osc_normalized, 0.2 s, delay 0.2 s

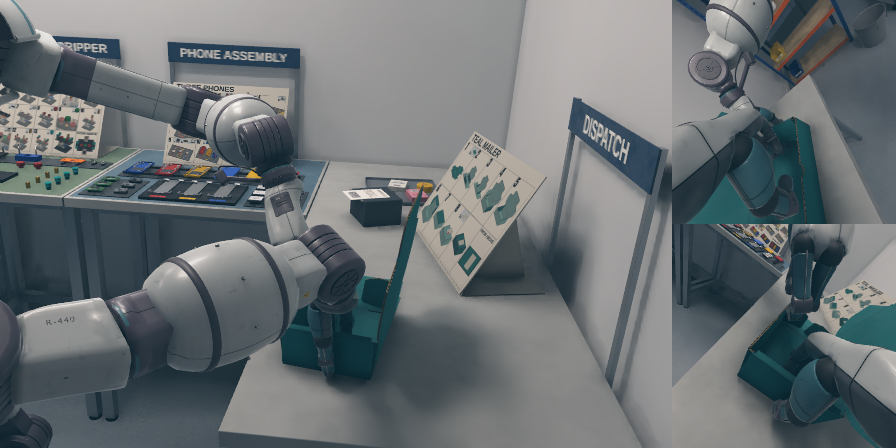R 731 -110 874, 5 -1 -100, 22 98 0, 32, tips 21 32 153, 30 86 155, 6 84 155. L 676 5 964, 32 18 -93, -19 97 12, 25, tips 24 -27 133, 25 -90 135, 8 -54 93. Base. Camera 705 -994 1447, 2 93 -36, 100 -1 4

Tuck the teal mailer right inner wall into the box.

[0.000, 0.000, 0.000, 0.000, 0.000, 0.000, 0.79, 0.000, 0.000, 0.000, 0.000, 0.000, 0.000, 0.000, 0.000, 0.000, 0.000, 0.000, 0.000, 0.000, 0.000, 0.000, 0.57, 0.000, 0.000, 0.000, 0.000, 0.000, 0.000, 0.000, 0.000, 0.000, 0.000, 0.000, 0.000]
